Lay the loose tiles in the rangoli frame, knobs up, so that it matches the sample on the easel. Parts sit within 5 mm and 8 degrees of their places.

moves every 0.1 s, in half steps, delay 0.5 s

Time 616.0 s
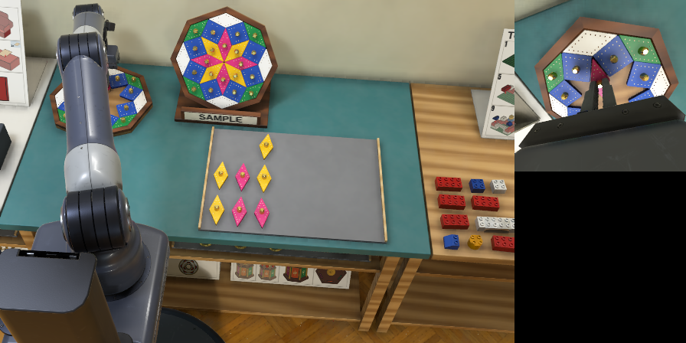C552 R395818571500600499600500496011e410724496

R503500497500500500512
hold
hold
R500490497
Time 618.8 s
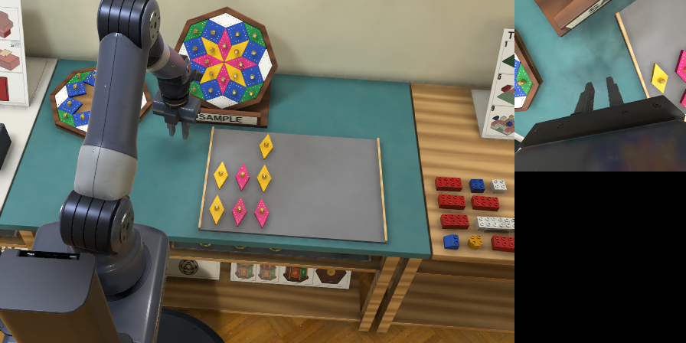C552 R456809516500600500596501470026e444679471

R597504456499508499500
R590508460499508499500
R580512466499510499500
R562518474500508500500
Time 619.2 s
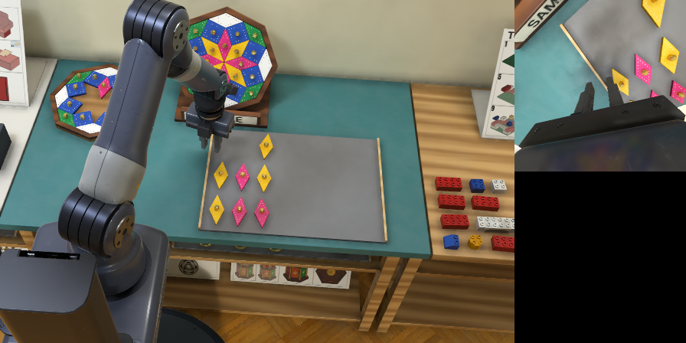C552 R475809507500600500594500466026e457679466

R545522481501506499500
R528518489
hold
hold
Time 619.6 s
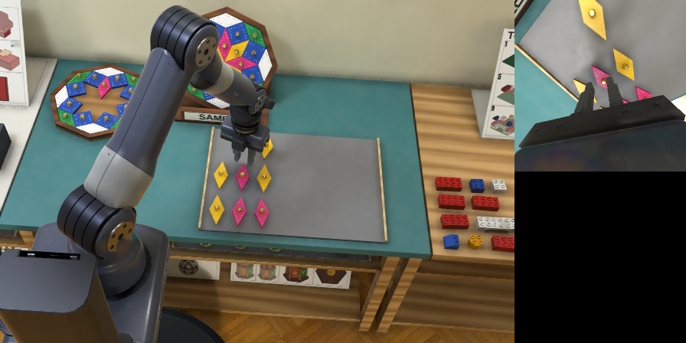C552 R498810497499600500591500458026e469681460

hold
hold
hold
R497500500
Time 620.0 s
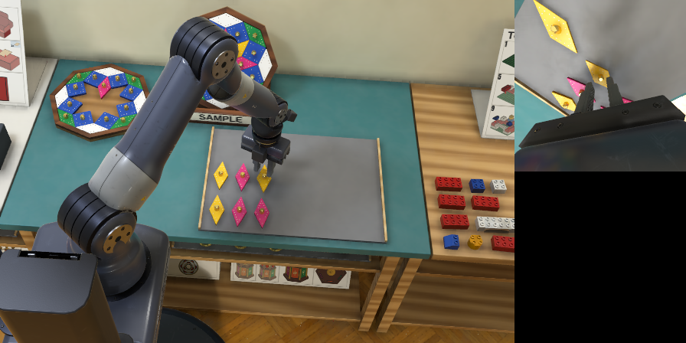C552 R508814493499600500589501454026e476685459

hold
R497500500
hold
hold
R501510499
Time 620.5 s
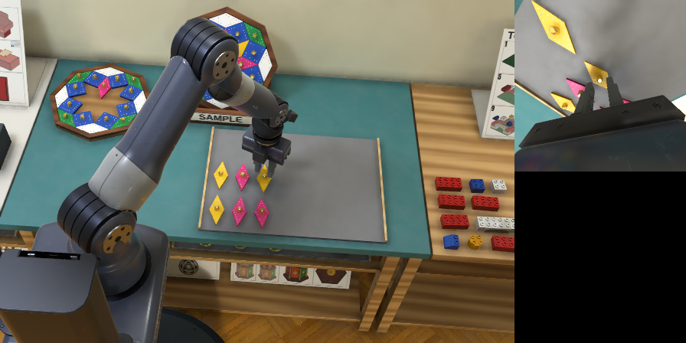C552 R509814493500600500589500454026e476685459

R501522499
R501524499
R501518499
R500510500
hold
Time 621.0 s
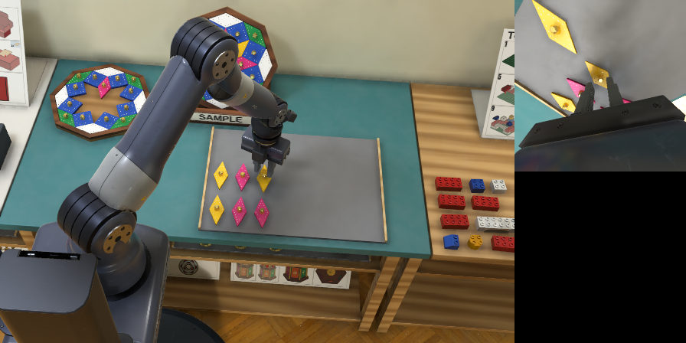C552 R509815493500600500589500454026e476685459

hold
R499498499500500500475
hold
hold
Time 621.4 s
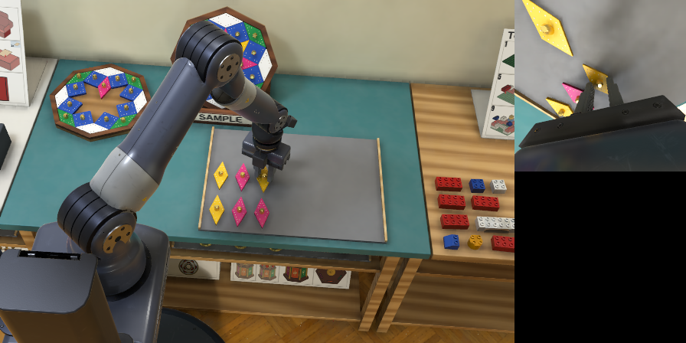C552 R509819493500600500589500454026e478689461

hold
hold
hold
hold
hold
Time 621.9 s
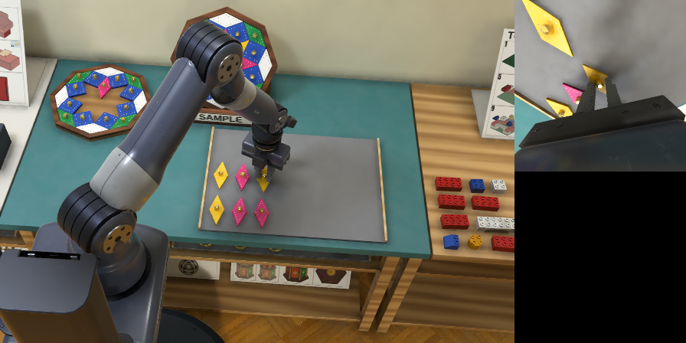C552 R509820493500600500589500454017e478689461

R501484499
R500468500
R488464505500498500500
R472468511500494500500
R452470519500488500500
R432474526499486501500
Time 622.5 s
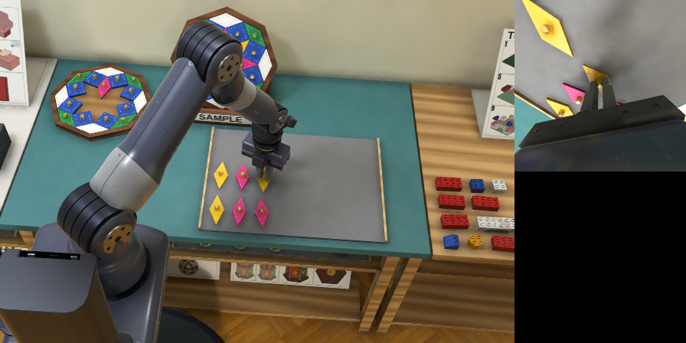C552 R509819493500600500589500454011e478689461

R413482535500484500500
R403492538500484500500
R398496542500484500500
R400496544501484501500
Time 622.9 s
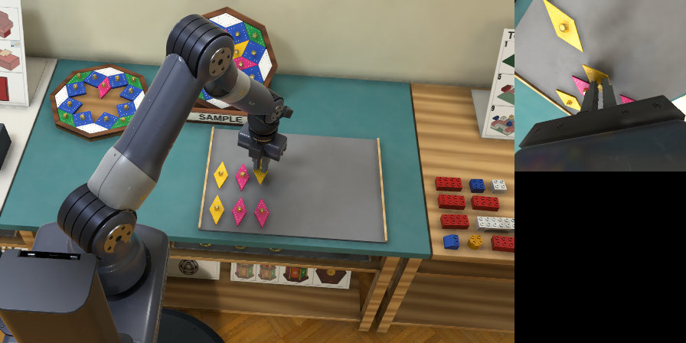C552 R505812495500600500590500457011e474684460

R400496544501484501500
R401496545501484501500
R401498548501484501500
R404502548499486501500
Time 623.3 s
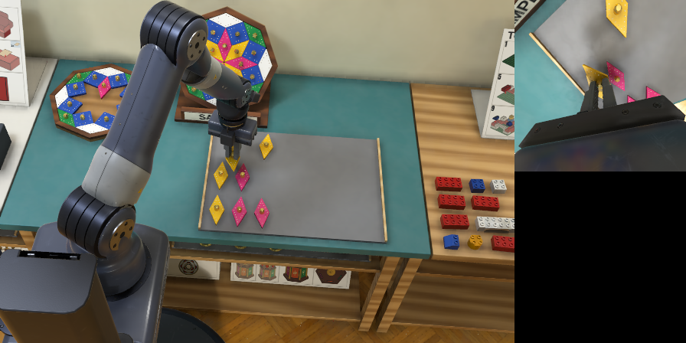C552 R486809503501600499595499468011e463680463

R405502550499486501500
R406498551501484501500
R408500553501484501500
R408502556501484501500
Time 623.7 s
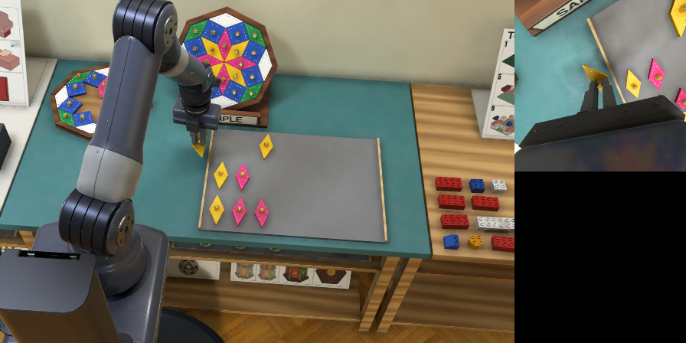C552 R464808513500600500598500480011e450679469

R410502556501484501500
R415500557501484501500
R416498562500484500500
R414496566500484500500
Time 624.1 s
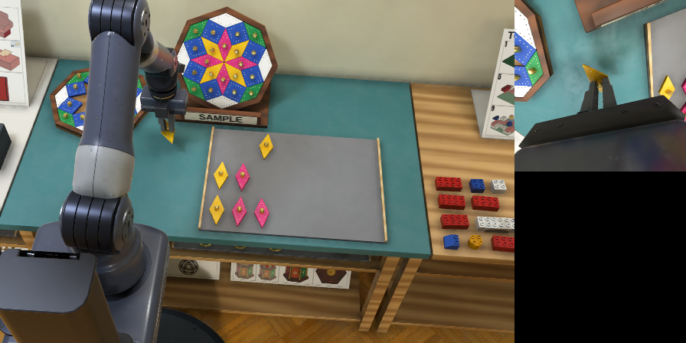C552 R443809524500600500600500492011e438681475

R415498567501484501500
R418498568501484501500
R418500568501484501500
R421502568501486501500
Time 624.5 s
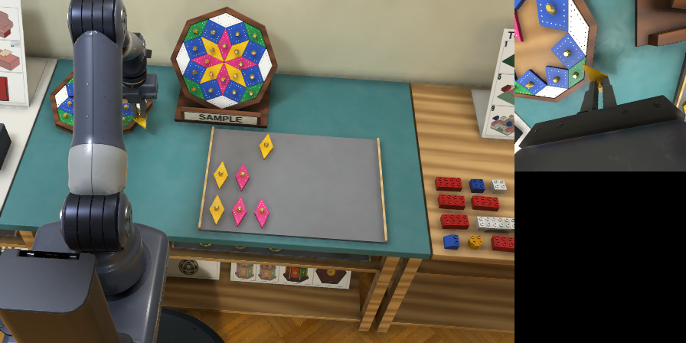C552 R423809537500600500600500504011e427687480

R428504564501486501500
R442508555501484499500
R458512540503488500500
R471516528501492501500
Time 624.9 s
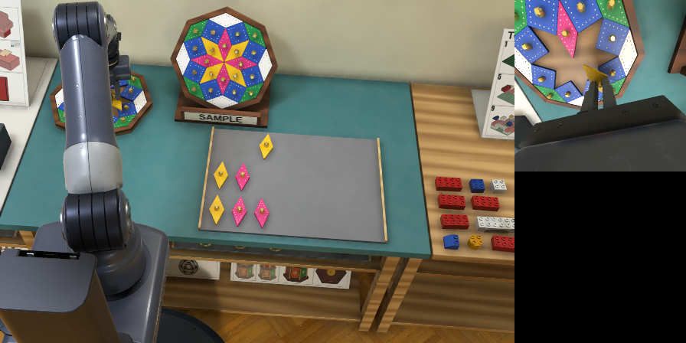C552 R405809552500600499599500516011e416697486

R485520516
R493522507500498500500
R499512501
R501504499
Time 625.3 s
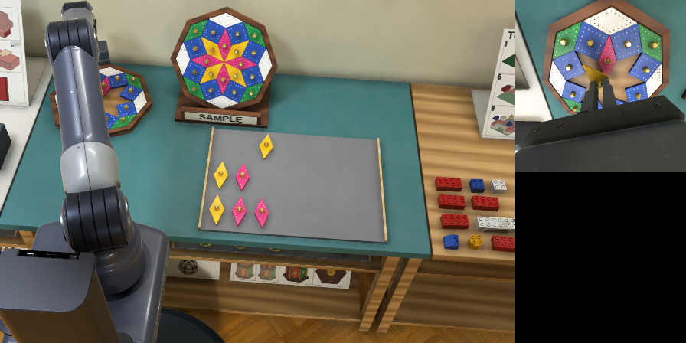C552 R390811565501600499596500527011e408712492

hold
R501498499
hold
R503502497500502503500
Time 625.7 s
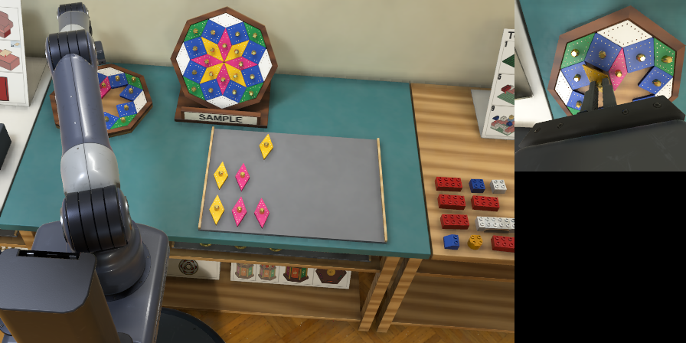C552 R387815569500600499596500529011e406721494

R504506496500504503500
R503508497
R501510499
R503510500500498500500
R503512500500496500500
R501510499
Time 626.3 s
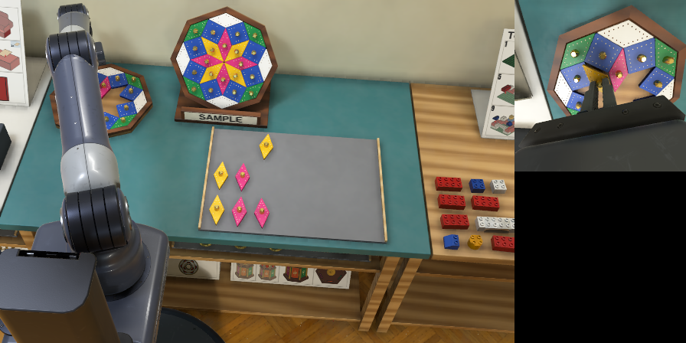C552 R387816569500600499596501529011e406722495

hold
hold
R501500499500500500515
R501500499500500500511
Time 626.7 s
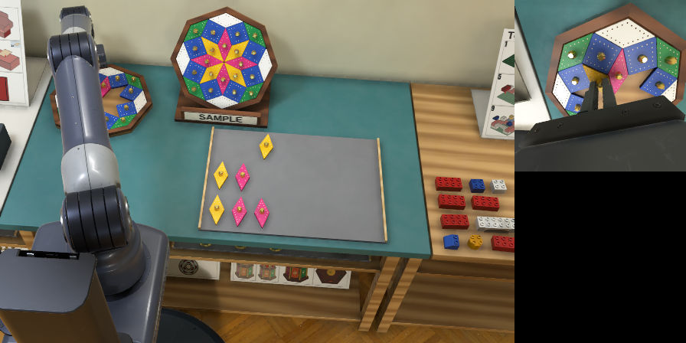C552 R387818569499600499596501528011e406723495

hold
hold
R500488497
R499474499
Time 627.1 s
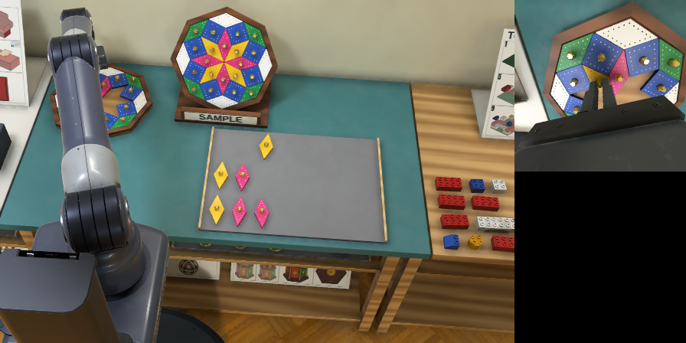C552 R387819569499600499596501530011e406724495

R506464495
R516466485
R531468472500500500504
R549472456
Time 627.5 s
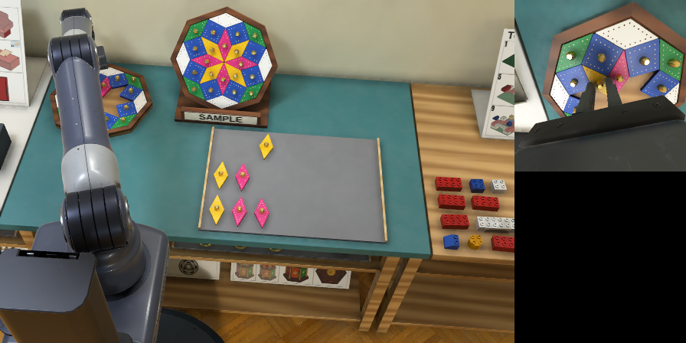C552 R387820569499600499596501530022e406724495

R563476444
R570484435
R575492428
R576498426
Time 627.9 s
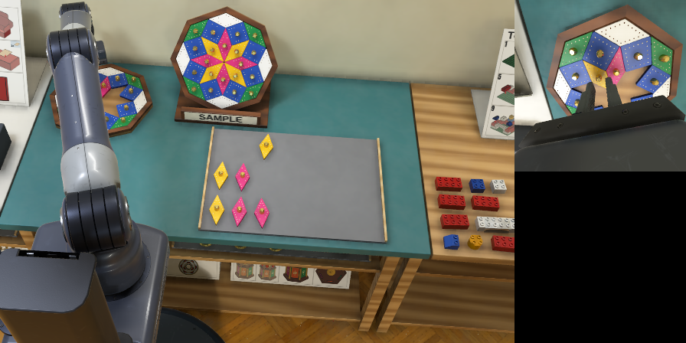C552 R388814568499600499596501530022e407718494

R578500428
R581500428
R586498428
R586496431
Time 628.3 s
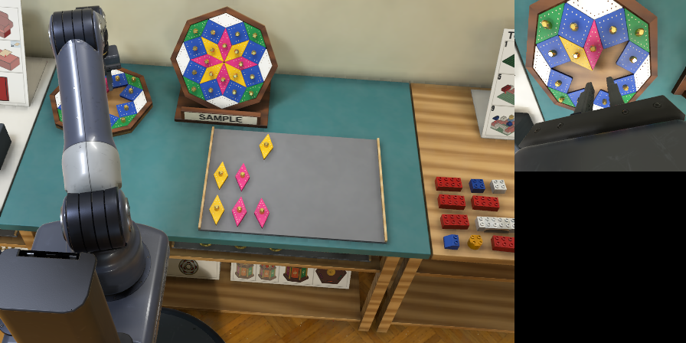C552 R399809559499600499596501530026e413702488

R588496440
R594498449
R597498459
R598496466
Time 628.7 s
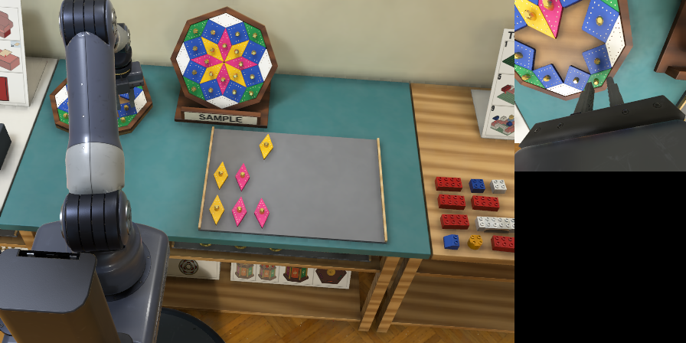C552 R418809541499600500596501530026e422690482

R598496472
R600498480
R604500487
R604500490
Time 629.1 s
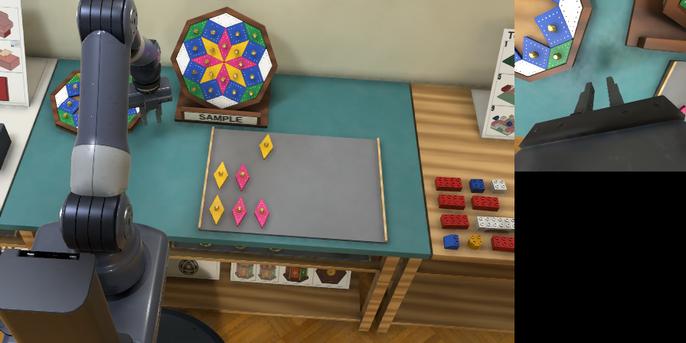C552 R435809529499600499596501530026e434683477

R602500492
R604500496
R603500499501500499500
R606502499
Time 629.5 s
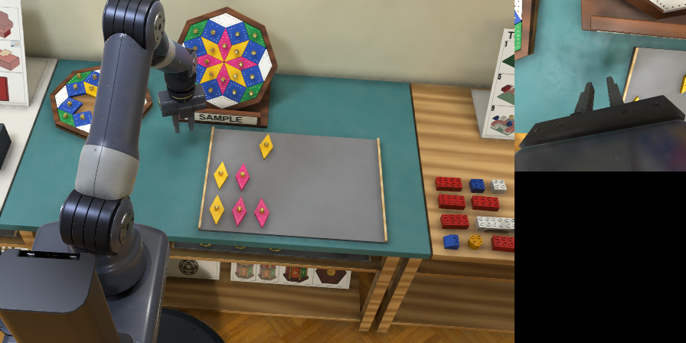C552 R459808522499600499595501530026e446682474

R601508496
R590516492
R571522493
R547524496
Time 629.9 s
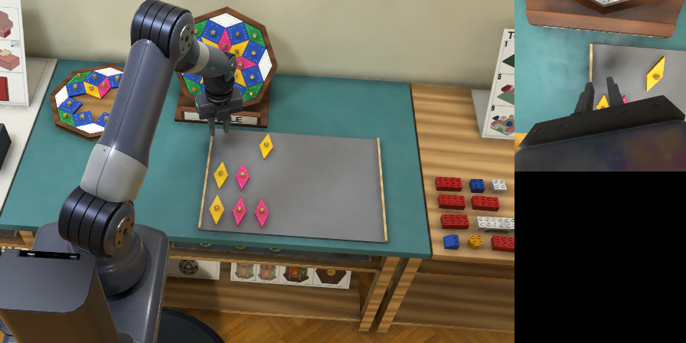C552 R482809521499600499596501530026e459686472

R524518497
R510508499
R501500499
hold
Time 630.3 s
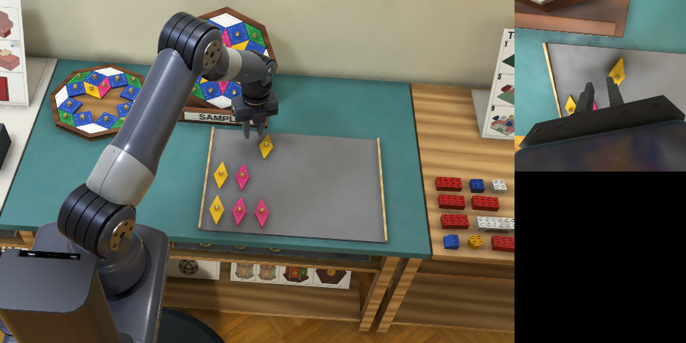C552 R502810521499600500595501530026e470693471

hold
hold
R499510499
R499522499
